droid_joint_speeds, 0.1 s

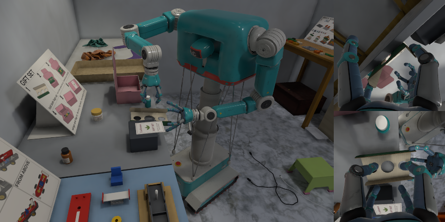R joints 80 23 -73 91 79 -88 -18, 425 -13 870, 3 0 -100, -18 98 0, 65, tips 0 -40 123, 39 0 124, 0 39 123, -41 0 123. L joints -20 2 -33 103 -26 8 -73, 367 44 770, 88 -48 0, 48 88 1, 110, tips 0 61 124, 83 0 118, 0 -62 123, -83 0 118. Torso joints 417. Base. Camera 929 722 1365, -54 -65 -54, -78 62 3

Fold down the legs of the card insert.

[0.00, 0.00, 0.00, 0.01, -0.01, 0.01, 0.00, 0.48, 0.000, 0.000, 0.000, 0.000, 0.000, 0.000, 0.000, 0.000, 0.000, 0.000, 0.000, 0.000, -0.04, -0.06, 0.06, -0.01, -0.50, 0.06, 0.45, 0.43, 0.000, -0.036, -0.004, -0.013, 0.000, 0.010, 0.000, 0.056, -0.008, 0.018, 0.000, 0.010, 0.003, 0.000, 0.000, 0.00]
